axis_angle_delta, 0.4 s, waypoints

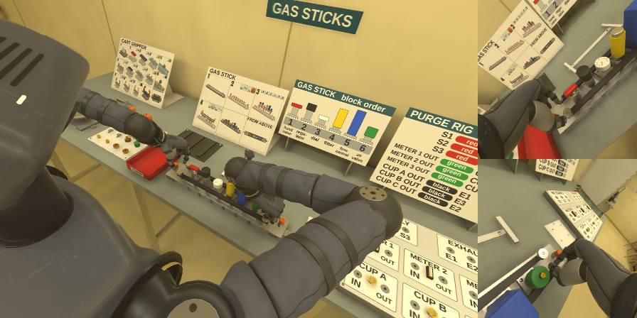R 470 -175 907, 2 -1 -100, 37 -93 1, 0, tips 27 46 119, 16 62 125, 7 43 70, -10 40 61, -21 40 55. L 464 182 943, 0 0 -100, -98 21 0, 16, tips 15 -25 125, 15 -69 126, 6 -44 74, -10 -40 66, -21 -39 60. Base. Camera 32 -277 1520, 67 34 -66, 52 -85 8

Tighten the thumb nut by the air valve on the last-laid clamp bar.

right position: -0.8 0.1 -0.1; rotation: 0.31 0.89 0.33 1.2; gripper: 3.0; thumb: -1.9 -3.7 0.6; index: -0.1 0.6 0.1; middle: 0.0 0.0 0.3; ring: 0.0 0.0 0.4; little: 0.0 -0.1 0.4
left position: -0.2 0.0 0.1; rotation: -0.24 -0.97 0.00 0.1; thumb: 0.0 0.0 0.0; index: 0.0 0.0 0.0; middle: 0.0 0.0 0.0; ring: 0.0 0.0 0.0; little: -0.1 0.0 -0.1
base: 0.0 0.0 0.0
